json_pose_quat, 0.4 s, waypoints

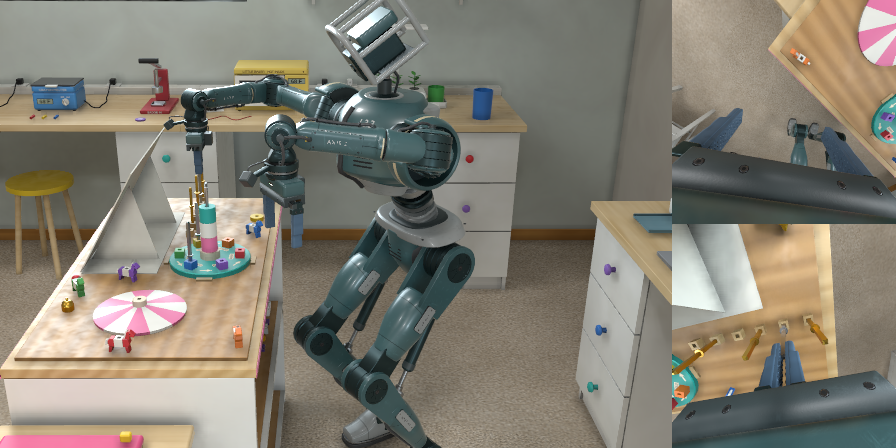R 373 -467 136, 0 0 -100, -50 -87 0, 6. L 500 344 255, 0 0 -100, 0 -100 0, 110. Base. Camera 1171 1700 887, -47 -80 -38, -86 51 0
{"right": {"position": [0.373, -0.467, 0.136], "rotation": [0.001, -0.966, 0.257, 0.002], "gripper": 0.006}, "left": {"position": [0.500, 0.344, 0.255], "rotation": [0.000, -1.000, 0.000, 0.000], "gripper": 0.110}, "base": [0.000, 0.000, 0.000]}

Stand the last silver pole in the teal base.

{"right": {"position": [0.353, -0.311, 0.168], "rotation": [0.000, -0.966, 0.257, 0.003], "gripper": 0.000}}
